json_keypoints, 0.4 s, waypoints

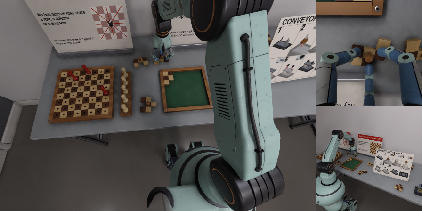R 548 140 29, 0 0 -100, 50 87 0, 38, tips 0 -27 146, 23 14 147, -23 14 147. Base. Head -5 69. Camera 29 205 627, 36 -3 -93, -9 -100 0
{"arm": {"points": [547.8, 139.9, 148.5, 533.7, 114.3, 28.6, 562.6, 164.9, 28.5], "thumb": [0.0, -27.3, 146.2], "index": [23.3, 13.7, 146.6], "middle": [-23.4, 13.7, 146.6]}, "base": [0.0, 0.0, 0.000], "head": [-0.089, 1.200]}

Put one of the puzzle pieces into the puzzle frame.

{"arm": {"points": [547.8, 139.9, 148.7, 537.5, 121.0, 28.7, 558.7, 158.1, 28.6], "thumb": [0.0, -20.1, 146.2], "index": [15.4, 9.4, 146.6], "middle": [-15.4, 9.5, 146.6]}, "base": [-0.2, 0.0, 0.000]}
